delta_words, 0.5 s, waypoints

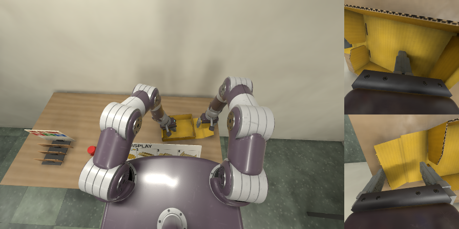R 221 872 432, -6 100 0, -99 -6 -9, 94. L 13 902 414, 41 91 3, -91 41 -7, 0. Base. Camera 917, 0 86 51, 100 0 0

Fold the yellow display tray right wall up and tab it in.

R left 17 up 21 near 2 tipnear 1 tipleft 6 L down 11 near 2 tipleft 1 B500500500
